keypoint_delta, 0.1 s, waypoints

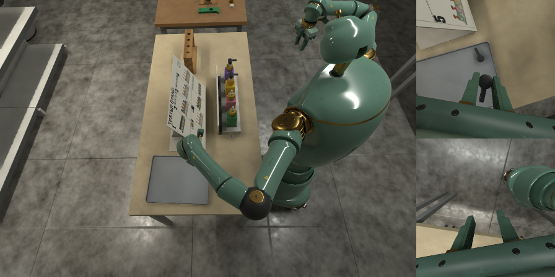R 462 849 982, 0 100 0, 41 0 -91, 40. L -65 910 358, 11 98 16, 86 -1 -51, 23. Base. Camera 1071, -3 89 45, 100 3 0

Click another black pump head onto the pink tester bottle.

R500500500499500501500500501 L514491515487501510496501492 B501500500
